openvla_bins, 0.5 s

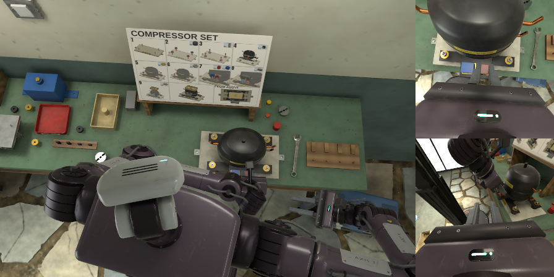R 272 207 1143, -89 -9 45, 25 -92 31, 24. L 136 124 1269, 3 -28 96, 100 5 -2, 17. Base. Camera 1339, 0 -32 -95

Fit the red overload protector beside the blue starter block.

128 128 128 128 128 128 56 129 127 125 128 128 128 18 128 128 128
